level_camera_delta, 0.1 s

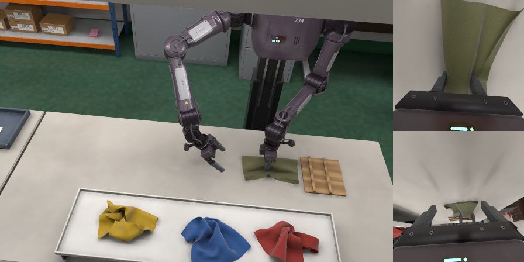R 154 1269 1052, 67 74 -5, 8 0 100, 110. L 363 1315 1067, 0 100 0, -7 0 -100, 50. Base. Camera 2130, 2 72 69, 100 -3 0

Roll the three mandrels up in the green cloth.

R500500500500500500501 L500492503500500500490 B500500500
